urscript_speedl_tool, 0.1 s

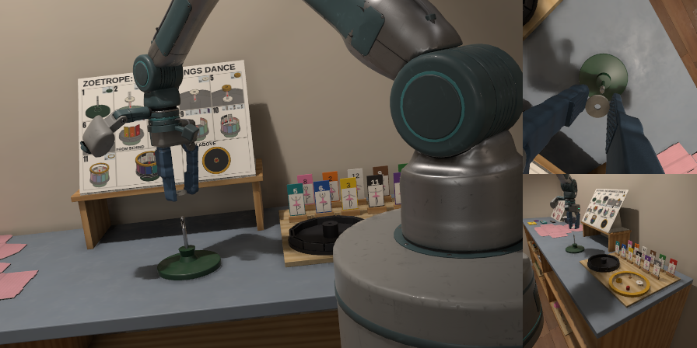R -215 305 1174, -2 100 -2, -81 -3 -58, 30. Base. Camera 1213, -3 23 97, 99 11 0

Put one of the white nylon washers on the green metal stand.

speedl(in_tool([0.011, 0.006, 0.070, 0.00, 0.00, 0.00]), a=5)
rq_move(183)
set_base([0.000, 0.000, 0.00])
